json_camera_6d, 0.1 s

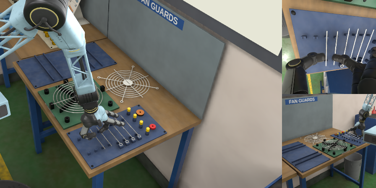R -203 187 1501, 6 69 72, 81 -45 36, 18, tips 0 -22 158, 30 124 157, 0 19 160, -30 122 160. Camera 1164, 11 -77 -63
{"arm": {"position": [-0.203, 0.187, 1.501], "rotation": [-0.577, -0.566, 0.589, 0.814, -0.454, 0.362], "gripper": 0.018, "thumb": [0.000, -0.022, 0.158], "index": [0.030, 0.124, 0.157], "middle": [0.000, 0.019, 0.160], "ring": [-0.030, 0.122, 0.160]}}

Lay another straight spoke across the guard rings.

{"arm": {"position": [-0.203, 0.197, 1.508], "rotation": [-0.578, -0.564, 0.590, 0.813, -0.460, 0.356], "gripper": 0.018, "thumb": [0.000, -0.022, 0.158], "index": [0.030, 0.124, 0.157], "middle": [0.000, 0.019, 0.160], "ring": [-0.030, 0.126, 0.156]}}
